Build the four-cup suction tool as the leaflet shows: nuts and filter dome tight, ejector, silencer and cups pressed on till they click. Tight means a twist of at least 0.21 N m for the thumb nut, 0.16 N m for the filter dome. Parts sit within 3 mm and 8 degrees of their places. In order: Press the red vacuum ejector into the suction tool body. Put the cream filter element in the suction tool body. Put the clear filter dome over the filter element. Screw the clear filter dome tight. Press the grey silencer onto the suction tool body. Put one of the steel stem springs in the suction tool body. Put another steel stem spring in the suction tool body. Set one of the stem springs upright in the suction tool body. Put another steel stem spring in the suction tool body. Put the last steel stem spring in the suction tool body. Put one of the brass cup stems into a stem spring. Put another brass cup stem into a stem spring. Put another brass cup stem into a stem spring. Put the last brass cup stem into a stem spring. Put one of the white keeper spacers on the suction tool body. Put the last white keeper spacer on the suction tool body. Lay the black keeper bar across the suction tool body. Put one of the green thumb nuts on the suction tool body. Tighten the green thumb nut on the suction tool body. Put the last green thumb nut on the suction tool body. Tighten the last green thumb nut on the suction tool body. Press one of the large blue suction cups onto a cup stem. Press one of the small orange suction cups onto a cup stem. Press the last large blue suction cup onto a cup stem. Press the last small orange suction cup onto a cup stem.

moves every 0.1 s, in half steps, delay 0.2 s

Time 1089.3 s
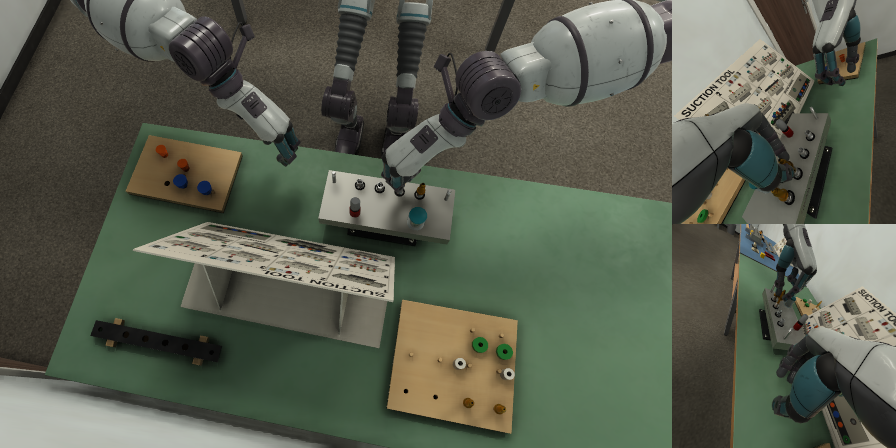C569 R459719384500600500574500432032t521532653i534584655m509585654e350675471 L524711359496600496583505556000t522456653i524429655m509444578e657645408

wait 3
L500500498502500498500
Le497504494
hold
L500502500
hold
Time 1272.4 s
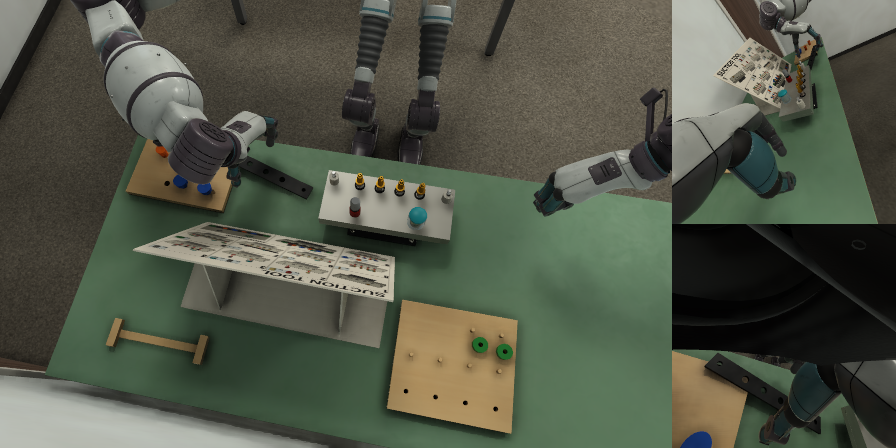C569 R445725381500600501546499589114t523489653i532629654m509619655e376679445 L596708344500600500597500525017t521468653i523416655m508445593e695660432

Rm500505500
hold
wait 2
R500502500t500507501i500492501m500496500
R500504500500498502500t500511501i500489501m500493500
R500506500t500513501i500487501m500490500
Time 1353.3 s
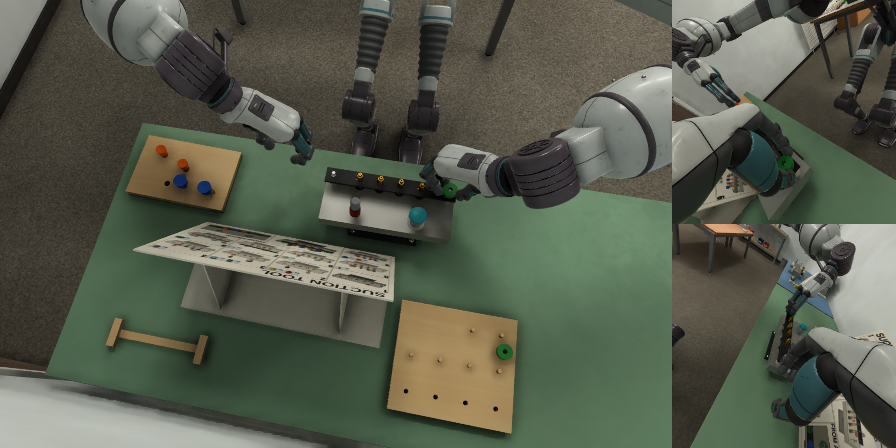C569 R465705374500600500594500465040t522528653i534589654m509588655e368659466 L548713355499600500579500438020t522464653i534424654m509423654e662651391

L500500500500552498500t499489497m500507498
L500500500500552498500t499487496i499505498m500507497
L500502500502550498500
L500502500502550498500
L500500500500552498500
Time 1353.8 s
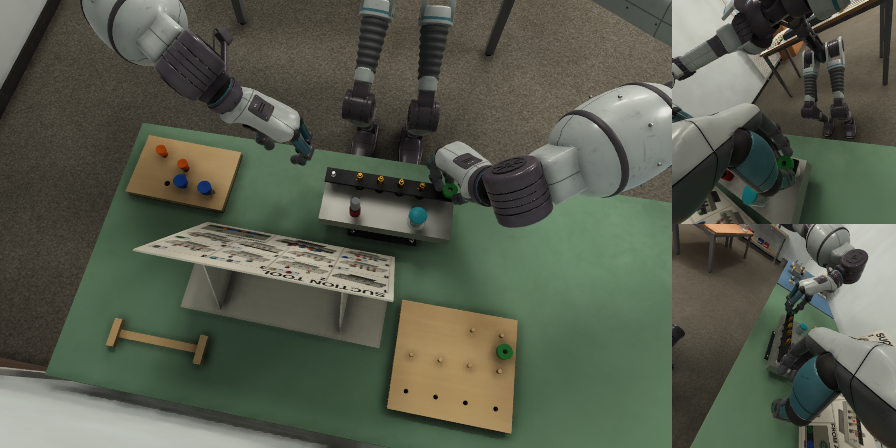C569 R465705374500600500594500465040t522528653i534589654m509588655e368659466 L548713355499600500544501410020t522464653i533424654m509424654e651651383

L500500500500552498500e456502474
L500500500500552498500e459504475
L500500500500552498500
L500500500500552498500
L500500500500552498500t500489497i499504499
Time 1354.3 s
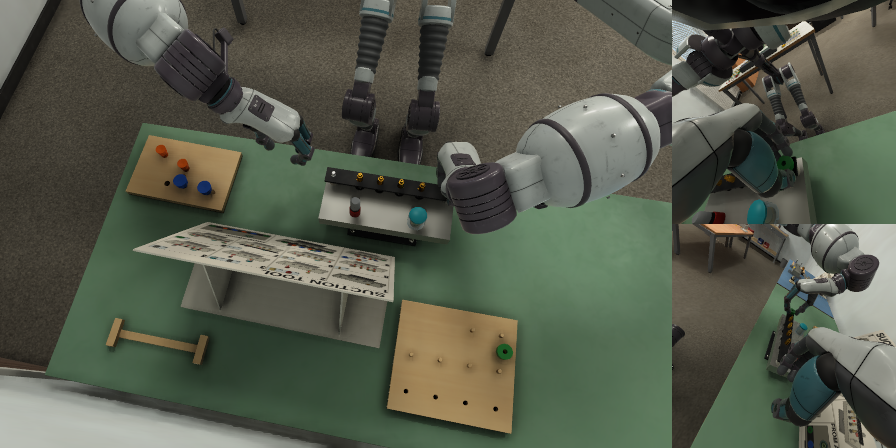C569 R465704374500600500594500465040t522528653i534589654m509588655e368658466 L548713355499600501500501400020t522464653i533424654m509423654e641651377

L500500500500546498500t500488497
L500500500498540498500t500487497
L500500500498530498500i499505499
L500500500500522498500t500488497i500504499
L500500500500512500500t499491498i500503500m500506498
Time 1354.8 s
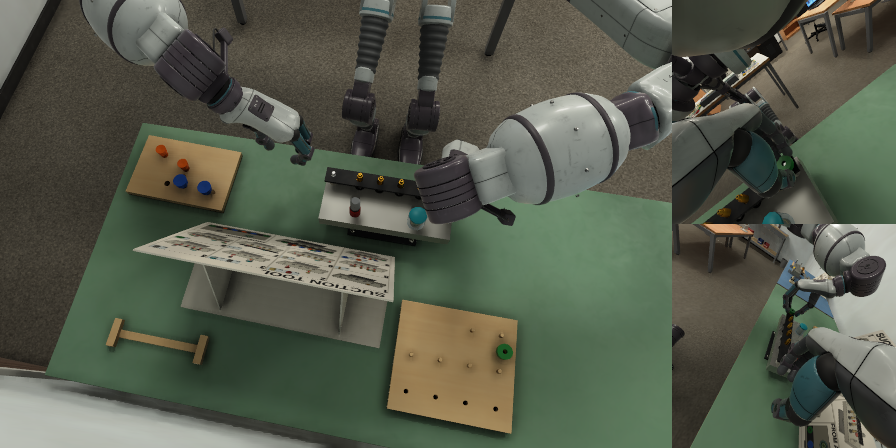C569 R465705374500600500594500465040t522528653i534589654m509588655e368658466 L548713355500600500463500407020t522464653i533424654m509423654e634650373

hold
Li499503499
hold
L500502500
hold
hold
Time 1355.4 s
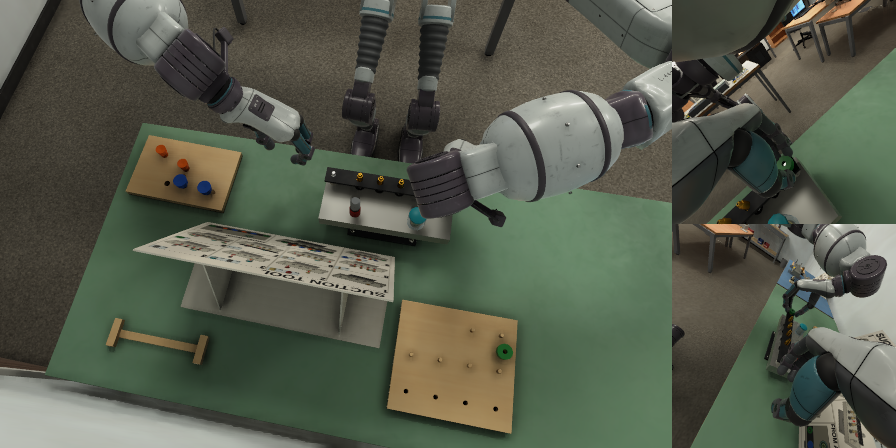C569 R465705374500600500594500465040t522528653i534589654m509588655e368658466 L548713355500600500459500409020t522464653i533424654m509423654e633650373

L500502500t500489497
Lt500491498
L500504500t500490497
Lt500489497m500507497
Lt500487497i499504499
Lt500486497
Lt500492498i500502499m500505498
Lt500499500i500501500m500501500
Lt500501500i500499500m500499500
Lt500501500
Lt500501500i500499500m500499500
Li500498500m500499500
Lt500503500i500496500m500496500
hold
Li500498500
Lt500501500i500497500m500497500
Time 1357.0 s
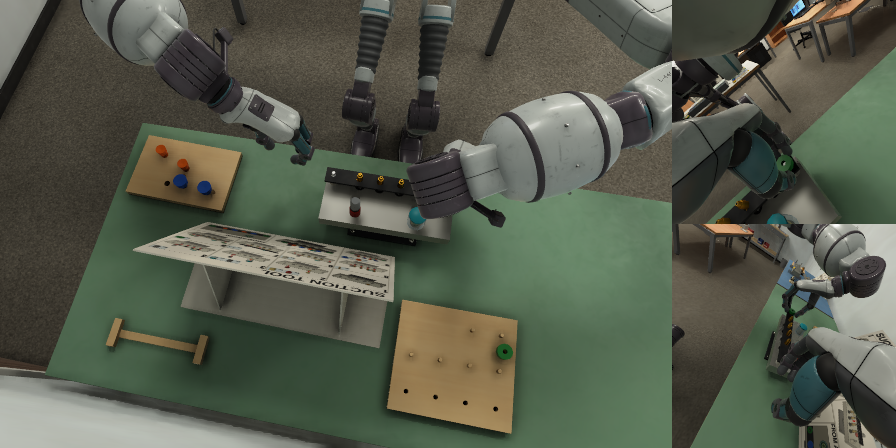C569 R465705374500600500594500465040t522528653i534589654m509588655e368658466 L548714355500600500459500409027t522468653i534420654m509420654e633650373

Lt500499500m500498500
hold
L500500498500496500500
L500498498500486500500e506508501
Re500508498 L500498500500472500500
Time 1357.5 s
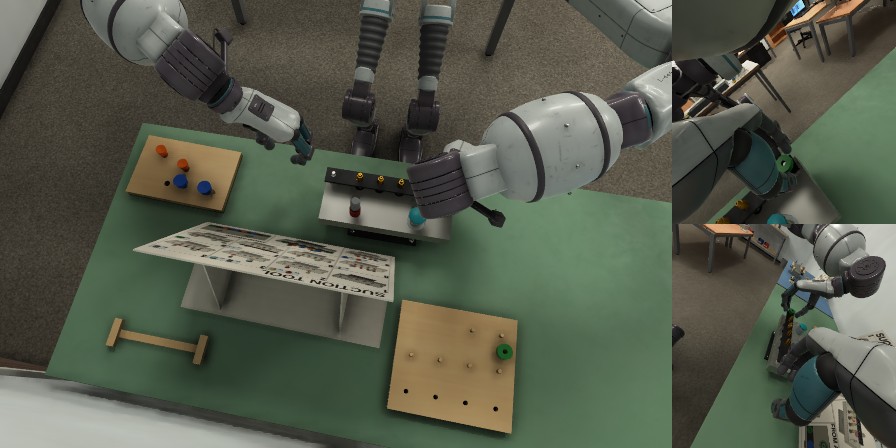C569 R465705374500600500594500465040t522528653i534589654m509588655e368658466 L548714355500600500459500409031t522468653i534417654m509416654e633650373

L502500500500456500500
L502502500500440500500
L500500500500424500500
L500500502500414500500
L500500502500410502500
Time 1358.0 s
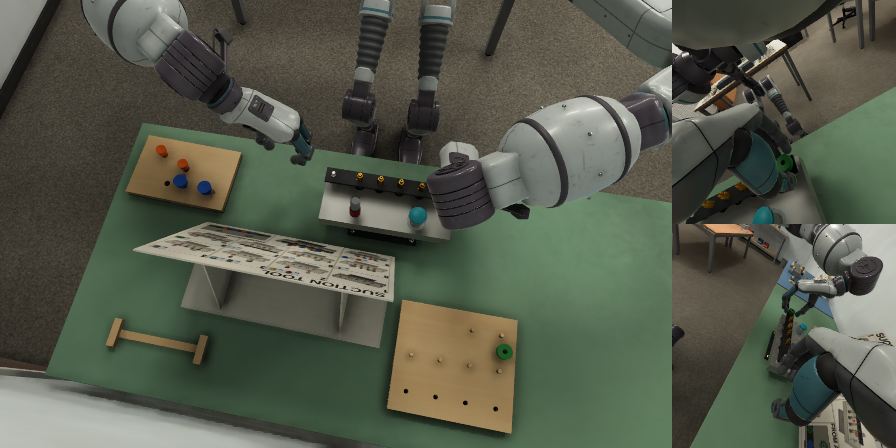C569 R465705374500600500594500465040t522528653i534589654m509588655e368659466 L548714355501600500500500400031t522468653i534417654m509416654e640651376

L502500500500408502500e578504548
L500498498498408502500e581510552
L499500496498408502500m499507498e580502558
L497500493499408504500m497511497e577498561
L498502490497406505500m496516496
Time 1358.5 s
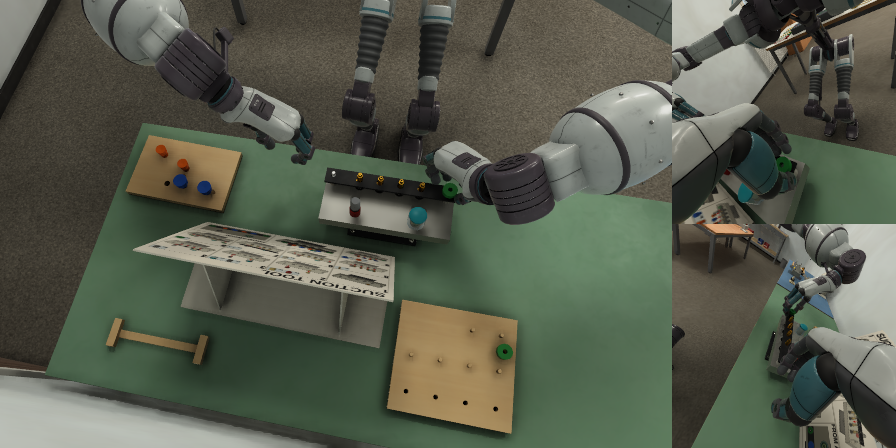C569 R466704374500600500594500465040t522528653i534589654m509588655e368659466 L548713356502600501570499428037t522468653i534417654m513405657e658651388

L495502483494404503500m495518495
L494502477494404503500m492521494
L494502471493406503500m490523493
L495502464491408504500m488524492e538474552
L497502454490412502500m487526491e528472542
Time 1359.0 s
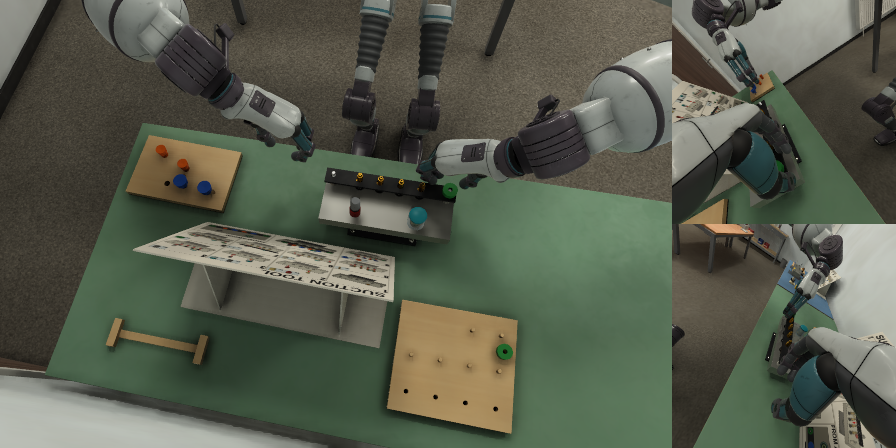C569 R466704376500600500594500465040t522528653i534589654m509588655e368659466 L548713361502600504600498493036t522468653i533417654m519406657e672647402

L500502445490414502500m487526490
L501512484502510500500i500497501e499504496 B500500500
Lm498508497e493520485
L503510538m500500501
Li501497501m501499502
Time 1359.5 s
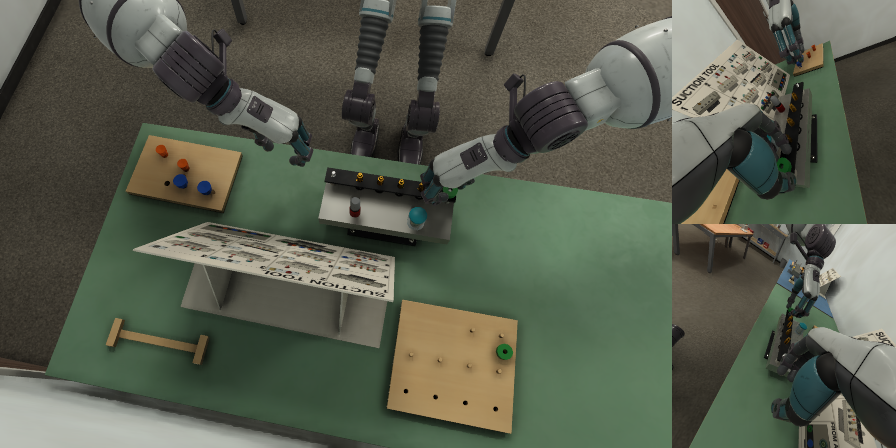C569 R465705373500600501594500465040t522528653i534589654m509588655e368660466 L546714357501600505598498518026t522468653i533418654m505425650e674644404

Lm501499501
Lm502498501
Lm502497502
Li500501500
L502504502m501496503
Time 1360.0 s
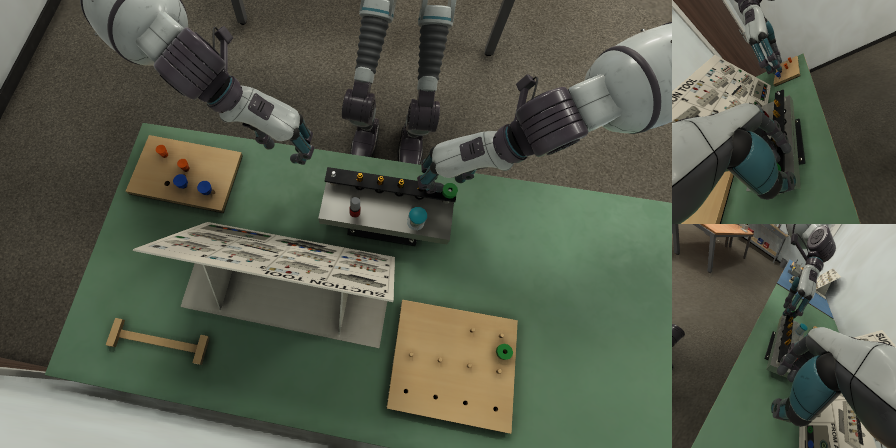C569 R465705374500600500594500465040t522528653i534589654m509588655e368660466 L547714361502600505599498512029t522468653i534415655m507422652e674645405

L502502502m501495503
L500500502m501494503
L500500502m501494503
L500496502m501494503
L500494502m501494502
